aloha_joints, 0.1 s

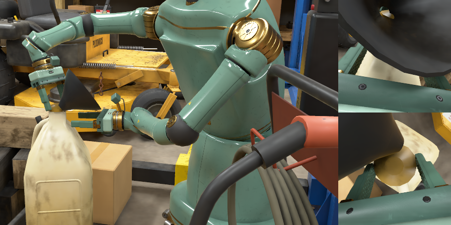R joints 107 68 -87 103 134 -92 127, 560 -299 616, -15 38 -91, 93 36 0, 65. L joints 67 -11 -103 80 106 74 77, 503 -255 568, 79 -62 -4, -62 -79 0, 84. Torso joints 10. Camera 1112 1127 1054, -55 -78 -29, -82 57 4
[1.167, -0.192, -1.799, 1.388, 1.850, 1.283, 1.343, 0.76, 1.865, 1.180, -1.510, 1.793, 2.342, -1.610, 2.223, 0.59, 0.010]

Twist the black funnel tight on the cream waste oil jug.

[1.167, -0.191, -1.799, 1.389, 1.850, 1.284, 1.342, 0.76, 1.862, 1.189, -1.507, 1.805, 2.334, -1.593, 2.228, 0.51, 0.010]
